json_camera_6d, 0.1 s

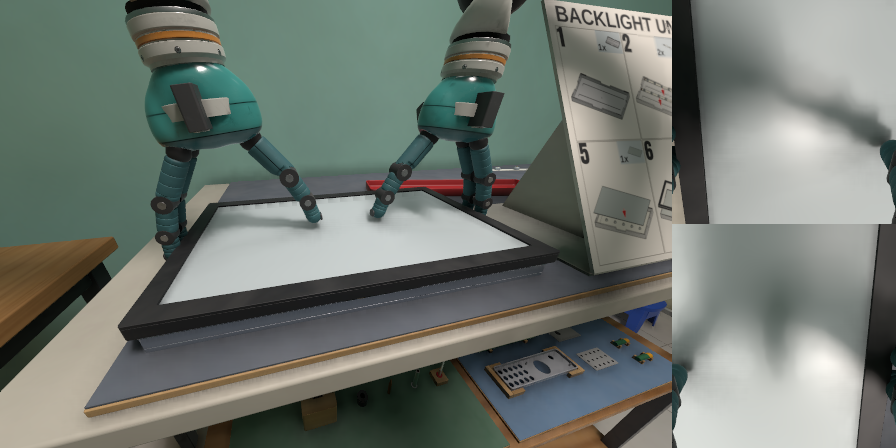R 127 -22 302, -11 91 40, 96 0 26, 126, tips 0 -75 146, 12 75 146, -12 75 146. L -99 2 251, 13 87 47, 96 -23 16, 126, tips 0 75 146, 12 -76 146, -12 -76 146. Base. Head -14 26. Camera 979, 0 -90 -44
{"right": {"position": [0.127, -0.022, 0.302], "rotation": [-0.239, -0.414, 0.879, 0.964, 0.004, 0.264], "gripper": 0.126, "thumb": [0.000, -0.075, 0.146], "index": [0.012, 0.075, 0.146], "middle": [-0.012, 0.075, 0.146]}, "left": {"position": [-0.099, 0.002, 0.251], "rotation": [-0.248, -0.427, 0.870, 0.959, -0.233, 0.159], "gripper": 0.126, "thumb": [0.000, 0.075, 0.146], "index": [0.012, -0.076, 0.146], "middle": [-0.012, -0.076, 0.146]}, "base": [0.000, 0.000, 0.000], "head": [-0.249, 0.452]}

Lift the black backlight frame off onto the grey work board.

{"right": {"position": [0.122, -0.025, 0.299], "rotation": [-0.242, -0.416, 0.877, 0.962, 0.013, 0.272], "gripper": 0.117, "thumb": [0.000, -0.076, 0.145], "index": [0.012, 0.061, 0.151], "middle": [-0.012, 0.062, 0.151]}, "left": {"position": [-0.096, -0.002, 0.250], "rotation": [-0.246, -0.427, 0.870, 0.959, -0.239, 0.154], "gripper": 0.118, "thumb": [0.000, 0.075, 0.145], "index": [0.012, -0.067, 0.149], "middle": [-0.012, -0.066, 0.149]}, "base": [0.000, 0.000, 0.000], "head": [-0.248, 0.451]}
